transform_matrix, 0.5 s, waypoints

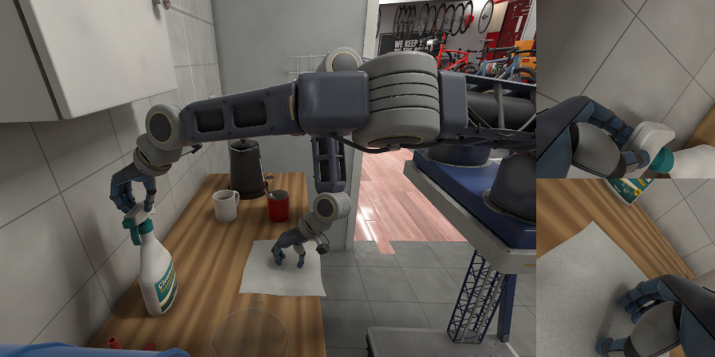R 674 41 13, 0 0 -100, 98 -21 0, 43, tips 13 12 104, 17 67 106, 3 68 105, -10 62 102. L 980 158 268, 15 -3 -99, -98 15 -15, 18, tips 13 -22 104, 13 -54 105, 3 -52 105, -11 -50 101. Camera 661 604 531, 9 -90 -42, -100 -8 -5
right matrix: 0.213 0.977 0.002 0.674 0.977 -0.213 0.001 0.041 0.002 0.002 -1.000 0.013; gripper: 0.043; thumb: 0.013 0.012 0.104; index: 0.017 0.067 0.106; middle: 0.003 0.068 0.105; ring: -0.010 0.062 0.102
left matrix: -0.152 -0.977 0.151 0.980 -0.988 0.150 -0.027 0.158 0.004 -0.153 -0.988 0.268; gripper: 0.018; thumb: 0.013 -0.022 0.104; index: 0.013 -0.054 0.105; middle: 0.003 -0.052 0.105; ring: -0.011 -0.050 0.101

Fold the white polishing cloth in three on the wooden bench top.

right matrix: 0.213 0.977 -0.004 0.672 0.977 -0.213 0.000 0.041 0.000 -0.004 -1.000 0.045; gripper: 0.081; thumb: 0.013 -0.009 0.104; index: 0.017 0.087 0.105; middle: 0.003 0.087 0.106; ring: -0.010 0.086 0.103
left matrix: -0.152 -0.976 0.156 0.981 -0.988 0.149 -0.027 0.158 0.003 -0.158 -0.987 0.269; gripper: 0.006; thumb: 0.012 -0.021 0.104; index: 0.014 -0.054 0.105; middle: 0.003 -0.053 0.105; ring: -0.011 -0.052 0.102
